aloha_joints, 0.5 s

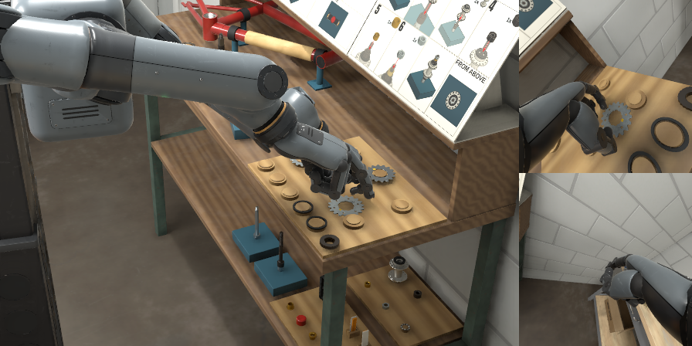R joints 64 147 -75 140 -96 36 -134, 378 -388 363, 9 -3 -100, 94 -34 9, 0, tips 35 77 95, 30 110 121, 6 40 65, -13 38 60. L joints 25 29 -59 91 5 -58 60, 559 55 41, 0 1 -100, -99 16 0, 20, tips 17 -21 108, 26 -71 109, 6 -44 75, -13 -40 67. Torso joints 794. Base. Camera 53 -1368 1094, 19 81 -56, 97 -22 0
[0.445, 0.511, -1.030, 1.586, 0.085, -1.005, 1.051, 0.21, 0.017, -0.021, 0.108, 0.026, -0.071, 0.109, 0.006, -0.044, 0.075, -0.013, -0.040, 0.067, 1.121, 2.563, -1.307, 2.451, -1.676, 0.634, -2.345, 0.00, 0.035, 0.077, 0.095, 0.030, 0.110, 0.121, 0.006, 0.040, 0.065, -0.013, 0.038, 0.060, 0.794, 0.000, 0.000, 0.000]

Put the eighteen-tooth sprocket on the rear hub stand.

[0.480, 0.617, -1.095, 1.581, 0.270, -0.769, 0.781, 0.22, 0.017, -0.020, 0.108, 0.026, -0.072, 0.109, 0.006, -0.044, 0.075, -0.013, -0.040, 0.067, 1.120, 2.563, -1.307, 2.451, -1.676, 0.634, -2.345, 0.00, 0.035, 0.077, 0.094, 0.029, 0.110, 0.120, 0.006, 0.040, 0.065, -0.013, 0.038, 0.060, 0.794, 0.000, 0.000, 0.000]
